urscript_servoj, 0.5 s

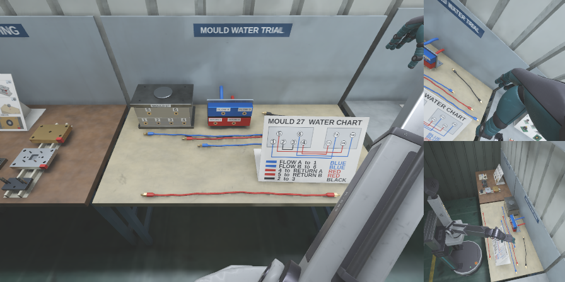R joints 39 121 267 22 -91 -33, 659 -388 529, 0 0 -100, 100 0 0, 93, tips 15 -10 122, 21 103 119, 4 105 123, -13 105 119, -28 102 98. Torso joints 695. Base. Camera 33 171 823, 66 2 -75, 2 -100 0
servoj([0.6800, 2.1117, 0.267, 0.3896, -1.5806, -0.5692])
rq_move(0)
set_thumb([0.015, -0.010, 0.122])
set_index([0.021, 0.103, 0.119])
set_middle([0.004, 0.105, 0.123])
set_ring([-0.013, 0.105, 0.119])
set_little([-0.028, 0.102, 0.098])
set_torso([0.695])
set_base([0.000, 0.000, 0.0000])

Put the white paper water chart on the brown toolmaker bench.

set_base([0.042, 0.114, 0.0187])
